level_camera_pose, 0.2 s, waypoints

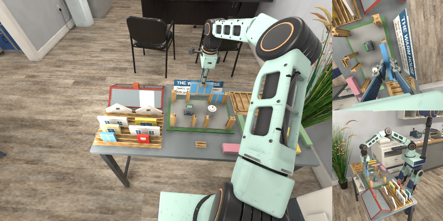R 194 564 645, 0 100 -1, 6 1 100, 13. Base. Camera 729, 0 78 63, 100 0 0
R548641411500600499506501600013 B500500500

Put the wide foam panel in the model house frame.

R548641411500600499506501600008
